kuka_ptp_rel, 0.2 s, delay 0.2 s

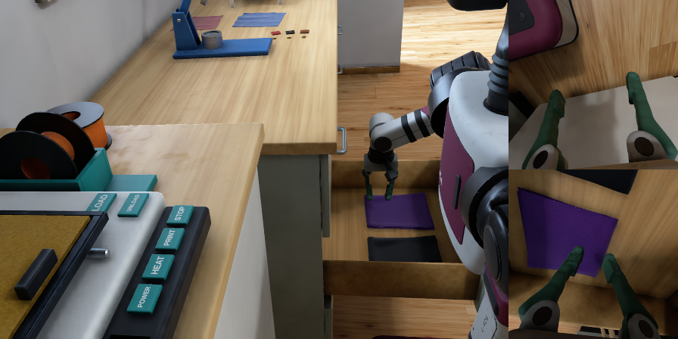R joints -32 58 97 57 -63 87, 166 -543 400, 0 0 -100, 100 0 0, 32. L joints -7 -10 79 -11 -73 0, 284 212 274, 0 0 -100, 0 100 0, 100. Torso joints 424. Camera 276 648 1239, 17 -83 -53, -99 -14 -9

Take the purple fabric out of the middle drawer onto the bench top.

R: PTP_REL {A1 7.69, A2 -4.43, A3 -10.58, A4 -3.74, A5 -2.77, A6 -5.57}
L: PTP_REL {A1 -0.15, A2 0.07, A3 0.21, A4 0.19, A5 0.05, A6 -0.11}
